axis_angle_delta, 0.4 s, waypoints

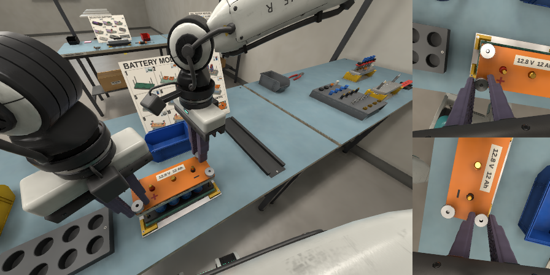R 383 -71 121, 0 0 -100, 95 32 0, 23. L 290 91 120, 1 1 -100, 50 -86 0, 24. Base. Camera 149 -22 426, 67 -20 -71, -28 -96 0

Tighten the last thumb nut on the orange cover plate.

right position: -0.1 0.1 0.1; rotation: 0.01 0.00 -1.00 35.8; gripper: 3.8
left position: -0.2 -0.3 0.0; rotation: -0.01 0.01 -1.00 36.4; gripper: 3.4
base: 0.0 0.0 0.0
